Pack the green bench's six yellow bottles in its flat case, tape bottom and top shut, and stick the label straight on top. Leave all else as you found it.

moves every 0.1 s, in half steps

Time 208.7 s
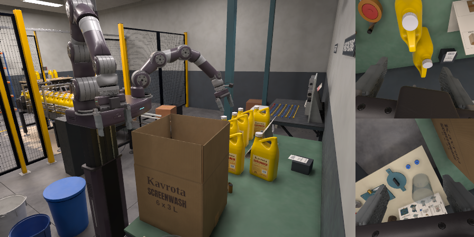C517 R443566426508599489579500561094e408458469 L581592593533592480573489567093e508497587

L492484498469462511500
L495488499481476507500
hold
L495496499497498499500
hold
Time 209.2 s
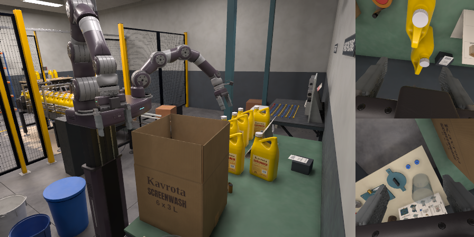C517 R443566426508599489579500561094e408458469 L580590593533591473563500578093e508497590

hold
hold
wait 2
L498496497
hold
hold
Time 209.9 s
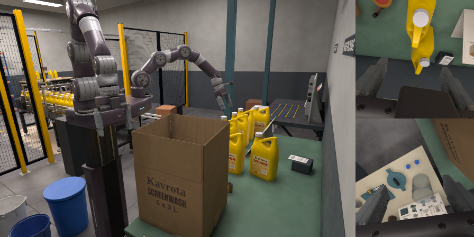C517 R443566426508599489579500561094e408458469 L580590592533591473563500578093e508497589

L495504499500500500482
L496536500
L497572499
L500590500
L500588500
